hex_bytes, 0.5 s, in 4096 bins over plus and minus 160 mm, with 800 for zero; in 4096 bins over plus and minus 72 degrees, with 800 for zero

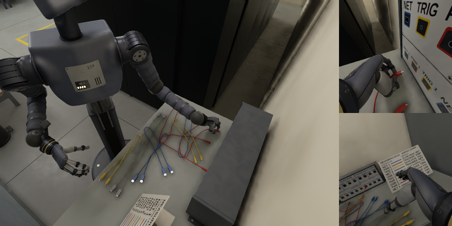R -331 737 353, 87 46 19, 30 -20 -93, 96, tips 15 -12 123, 21 106 124, 4 106 125, -13 107 122, -28 104 102. L 321 938 634, 41 87 -28, -57 0 -82, 0, tips 14 -36 105, 19 -56 109, 7 -45 62, -10 -43 56, -22 -42 51. Base. Camera 979, 2 77 64, 100 -3 0

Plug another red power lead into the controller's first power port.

80080080080080080000080080080080080080080080080080080080080080080096F7F58B78158007DBFFF800800800800800800800800800800800800800800800800800800
